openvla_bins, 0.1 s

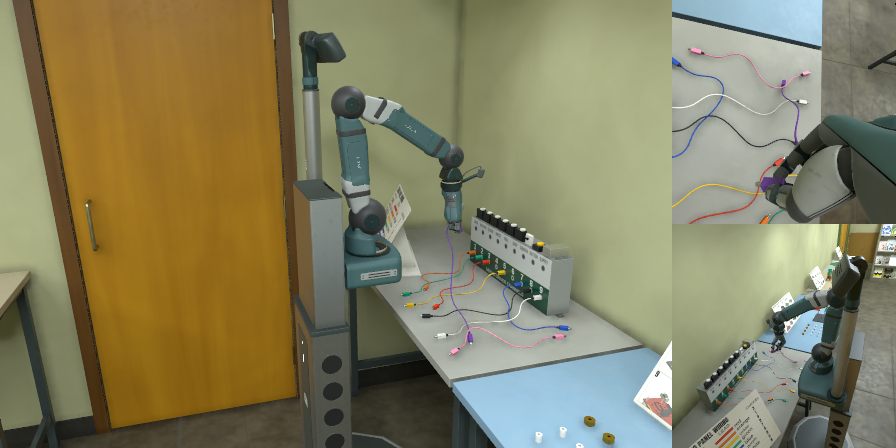R 390 10 1714, 29 58 76, -28 82 -51, 0, tips 15 38 122, 16 58 124, 7 45 63. Base. Camera 812, -3 -95 -30

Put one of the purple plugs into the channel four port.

128 131 147 131 125 121 0 128 128 128 128 128 128 128 128 128 128 128 128
